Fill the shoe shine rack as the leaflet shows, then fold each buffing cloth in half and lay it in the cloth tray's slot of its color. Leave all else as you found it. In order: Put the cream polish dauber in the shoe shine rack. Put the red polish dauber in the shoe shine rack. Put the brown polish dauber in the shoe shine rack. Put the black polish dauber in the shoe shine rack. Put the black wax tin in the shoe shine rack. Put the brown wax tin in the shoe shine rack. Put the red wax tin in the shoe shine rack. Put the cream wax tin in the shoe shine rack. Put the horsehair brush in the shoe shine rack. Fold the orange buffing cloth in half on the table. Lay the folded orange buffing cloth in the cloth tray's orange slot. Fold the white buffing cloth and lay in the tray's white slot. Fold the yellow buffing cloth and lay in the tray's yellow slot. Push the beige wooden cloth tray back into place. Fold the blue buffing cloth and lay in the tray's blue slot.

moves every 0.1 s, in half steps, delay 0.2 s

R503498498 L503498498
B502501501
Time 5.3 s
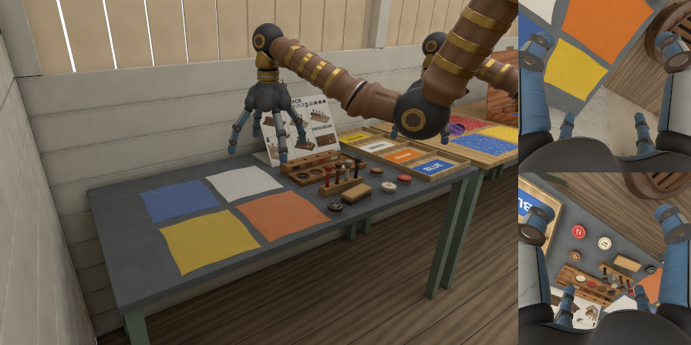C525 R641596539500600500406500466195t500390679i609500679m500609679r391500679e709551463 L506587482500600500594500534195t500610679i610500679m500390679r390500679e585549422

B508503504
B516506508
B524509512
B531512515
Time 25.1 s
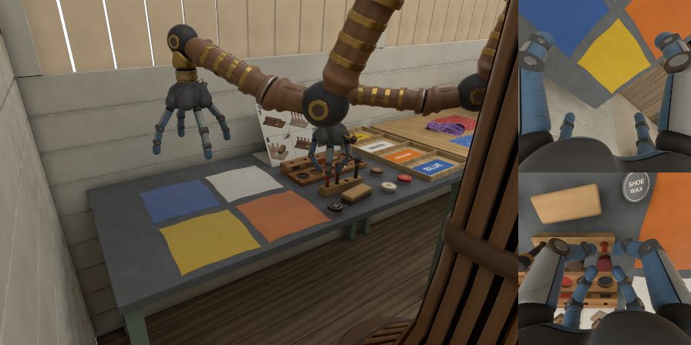C525 R563632540501600500403501525044t500469679i532500679m500532679r469500679e658554496 L450587488500600500585500552195t500610679i610500679m500390679r390500679e539549444

Rt500505500i495500500m500494500r505500500
hold
Rt500505500i494500500m500494500r505500500
Rt500505500i494500500m500494500r506500500
Rt500505500i494500500m500494500r506500500
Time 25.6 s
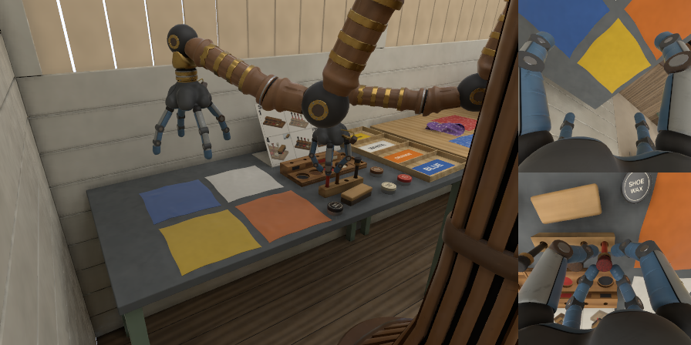C525 R563632540501600500403500525034t500473679i527500679m500527679r473500679e658554496 L450587488500600500585500552195t500610679i610500679m500390679r390500679e539549444

Rt500505500i494500500m500494500r506500500
Rt500505500i494500500m500494500r506500500
Rt500501499i498500499m500497499r502500499
Rt500504497i493500496m500492495r507500496
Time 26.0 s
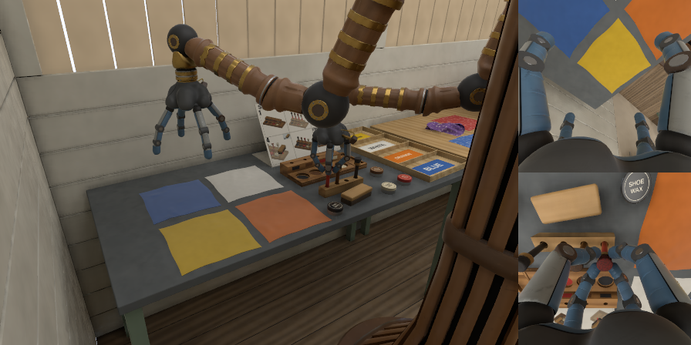C525 R563632540501600500403500525024t500478680i522500680m500522680r478500680e658554496 L450587488500600500585500552195t500610679i610500679m500390679r390500679e539549444

Rt500508495i488500493m500487492r513500493
Rt500511494i484501491m500484491r516500491
Ri485501492
hold
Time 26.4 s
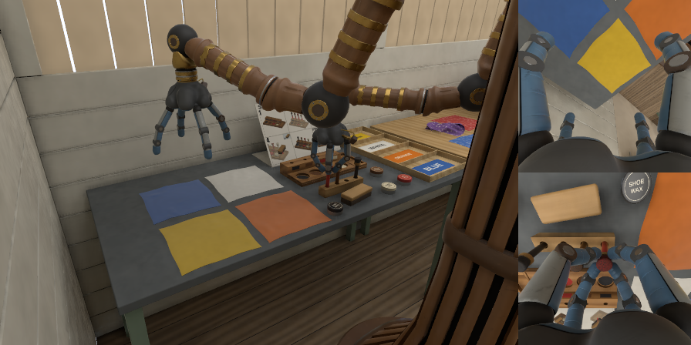C525 R563632540501600500403500525022t500479679i521499679m500520679r479499679e658554496 L450587488500600500585500552195t500610679i610500679m500390679r390500679e539549444

Rt500510495
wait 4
R502490499
R502480499
R504466500
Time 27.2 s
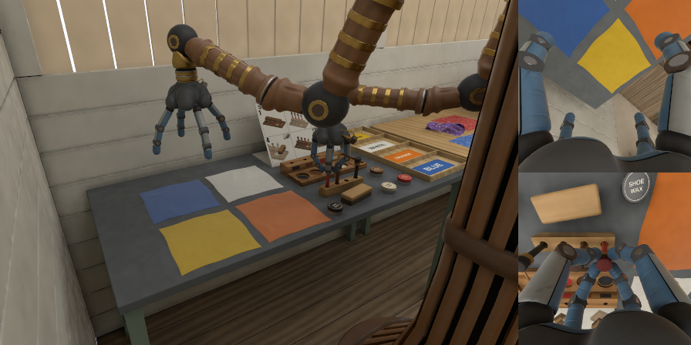C525 R563632540501600500403500525022t500479678i521500679m500520679r479500679e658554496 L450587488500600500585500552195t500610679i610500679m500390679r390500679e539549444

R506454499
R503444501
R502440503
R503442517
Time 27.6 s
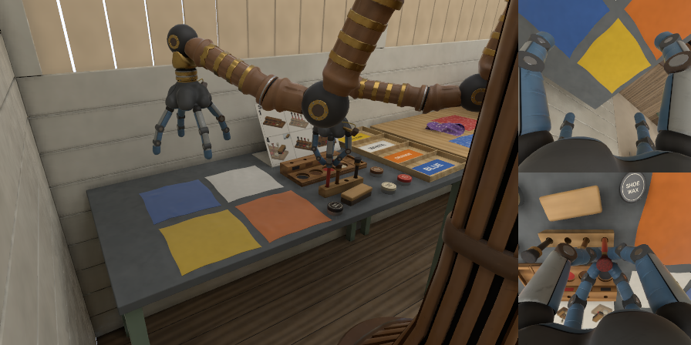C525 R564622540500600500403500525022t500479678i521500679m500520679r479500679e659554496 L450587488500600500585500552195t500610679i610500679m500390679r390500679e539549444

R504450532
R501468547
R500486557500500500500
R501496564
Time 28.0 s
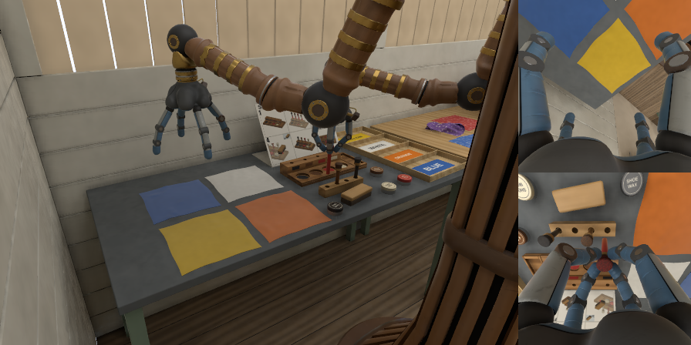C525 R564612546500600500403500525022t500479678i521500679m500520679r479500679e656553499 L450587488500600500585500552195t500610679i610500679m500390679r390500679e539549444

R502498565
R506496563
R507494562
R505496562
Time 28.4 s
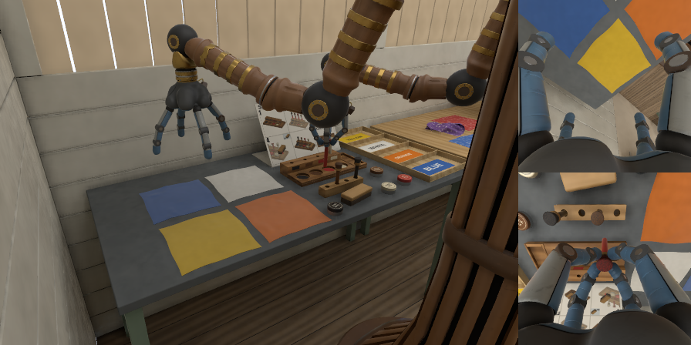C525 R564611563500600500403500525022t500479678i521500679m500521679r479500679e652551505 L450587488500600500585500552195t500610679i610500679m500390679r390500679e539549444

R503498563
R502500561
R503498563
R505498562
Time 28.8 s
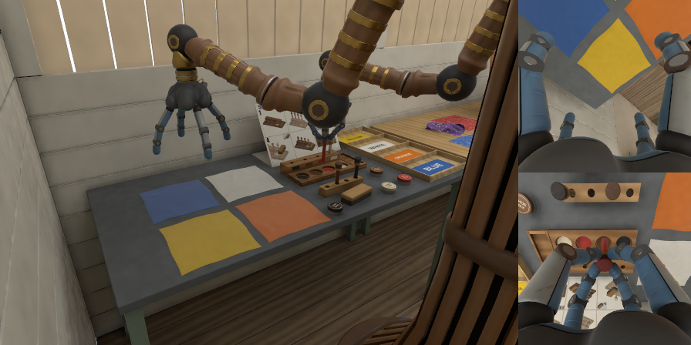C525 R564611576500600500403500525022t500479678i521500679m500521679r479500679e647549513 L450587488500600500585500552195t500610679i610500679m500390679r390500679e539549444

R504498560
R501498559
R501498559i485499492r515501492
R502498561
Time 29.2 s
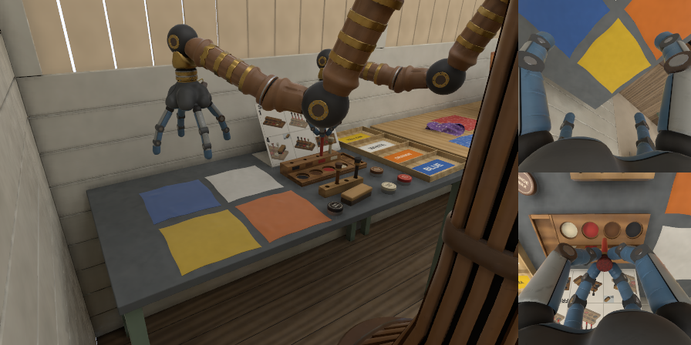C525 R564612590500600500403500525022t500479678i521500679m500521679r479500679e643545520 L450587488500600500585500552195t500610679i610500679m500390679r390500679e539549444

R503498563
R504504560
R505510554
R503520535
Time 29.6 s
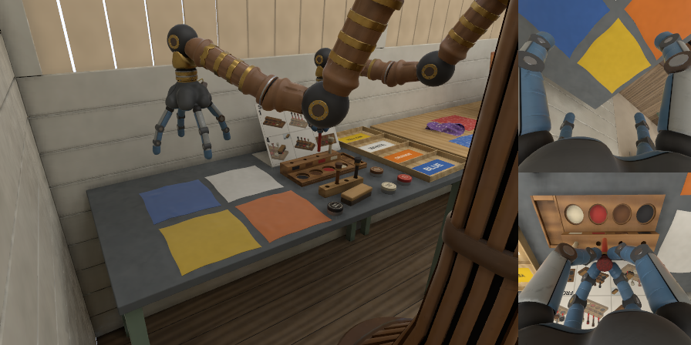C525 R563612602501600500403501525022t500479678i521499679m500520679r479500679e638540529 L450587488500600500585500552195t500610679i610500679m500390679r390500679e539549444

R503528514
R504526500
R503516498
hold
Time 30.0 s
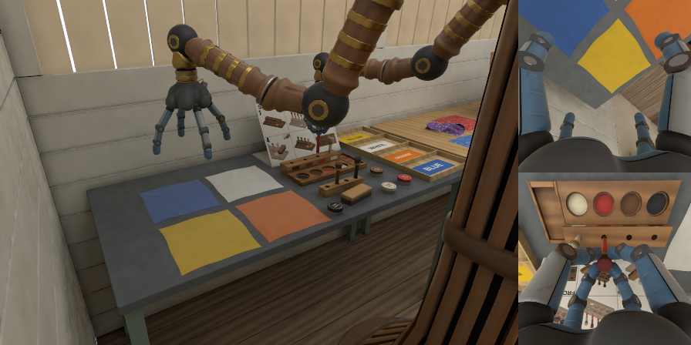C525 R564618607501600500403501525022t500479678i521499679m500520679r479500679e637538533 L450587488500600500585500552195t500610679i610500679m500390679r390500679e539549444

R502500499501500502500
hold
hold
hold
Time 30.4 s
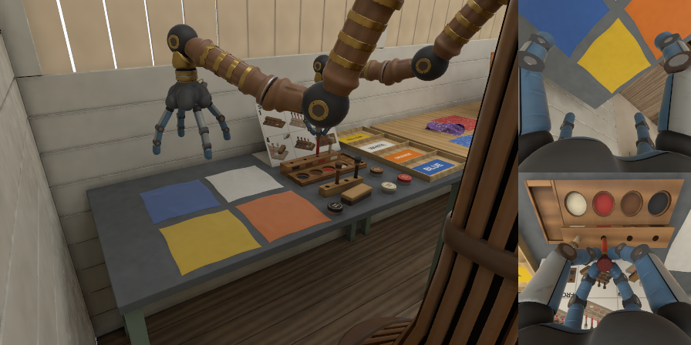C525 R564619607500600500403500525022t500479678i521499679m500520679r479500679e637538532 L450587488500600500585500552195t500610679i610500679m500390679r390500679e539549444

R504498500
R504500500
R504504500
R506508499
R507510501
R504510500i485501492m499485492r515500491
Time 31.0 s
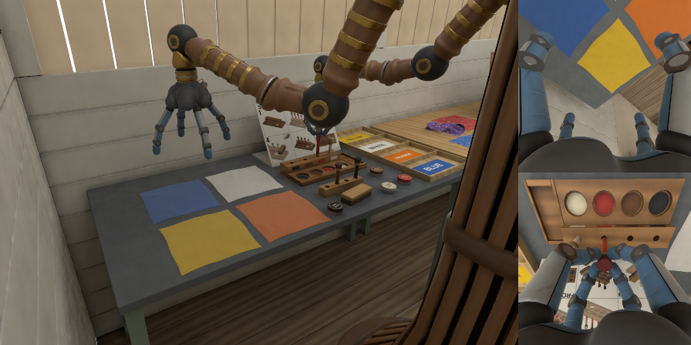C525 R564620607500600500403500525022t500479678i521499679m500520679r479500679e637538533 L450587488500600500585500552195t500610679i610500679m500390679r390500679e539549444

R502508499
R502508499
R503510498
R503510498
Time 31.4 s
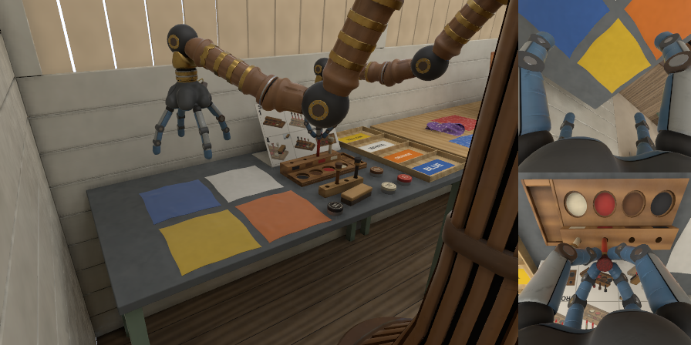C525 R564622608500600500403500525022t500479678i521500679m500521679r479500678e637538533 L450587488500600500585500552195t500610679i610500679m500390679r390500679e539549444

R504508500
R504508500
R503510498
R502510499
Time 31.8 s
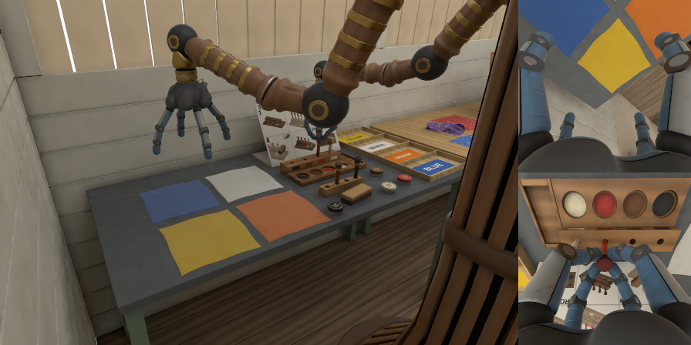C525 R564625608500600500403500525022t500479678i521500679m500520679r479500678e637538533 L450587488500600500585500552195t500610679i610500679m500390679r390500679e539549444

R502508499
R503508498
R503510498
R503510498
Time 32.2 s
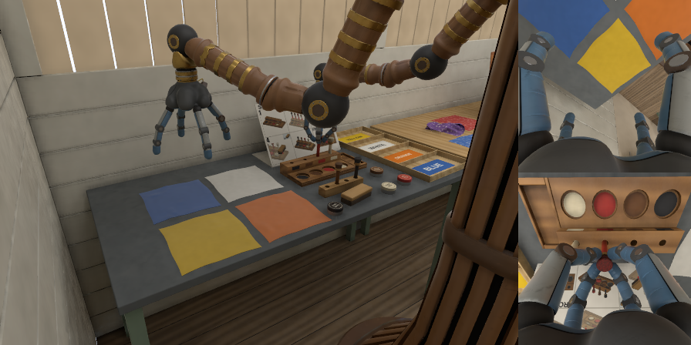C525 R564627608500600500403500525022t500479678i521500679m500520679r479500678e636537533 L450587488500600500585500552195t500610679i610500679m500390679r390500679e539549444

R503510498
R504510500
R503510501
R503510501
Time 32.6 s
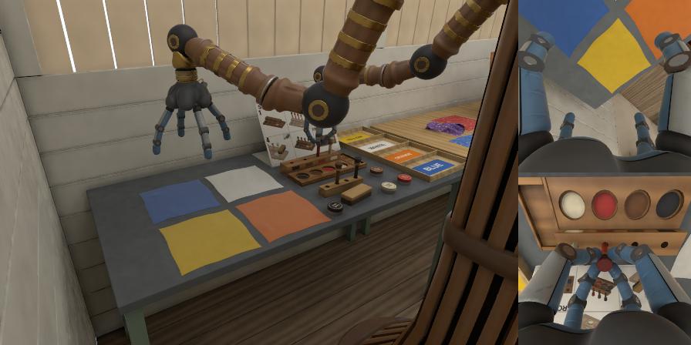C525 R564630607500600500403500525022t500479678i521500679m500520679r479500678e636537534 L450587488500600500585500552195t500610679i610500679m500390679r390500679e539549444

R503508498
R505498497
hold
hold
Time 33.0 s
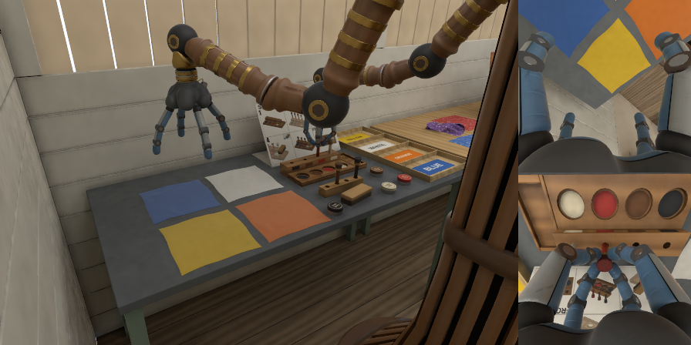C525 R564631608500600500403500525021t500479678i520500678m500520679r479500678e635536534 L450587488500600500585500552195t500610679i610500679m500390679r390500679e539549444

hold
hold
hold
Rt500506498i491500496m500491496r509500496
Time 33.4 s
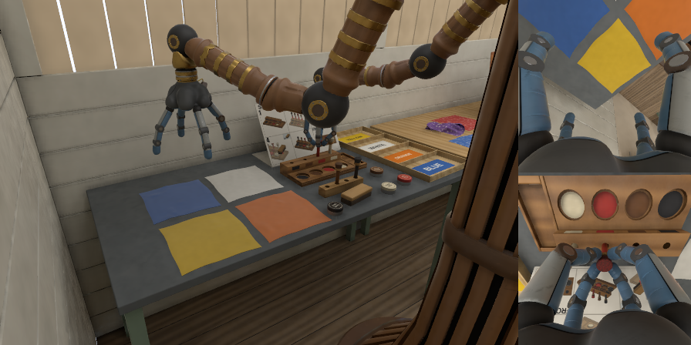C525 R564631608500600500403500525022t500479678i521500679m500520679r479499678e636537534 L450587488500600500585500552195t500610679i610500679m500390679r390500679e539549444

Rt500501499i498500499m500498499r502500499
Rt500499500i501500500m500501500r499500500
Rt500499500i501500500m500501500r499500500
Rt500498500i502500500m500502500r498500500
Rt500497499i502500499m500502499r498500499
Rt500492499i508500499m500509499r493500499
Rt500492500i508500500m500509500r492500500
Ri507500501
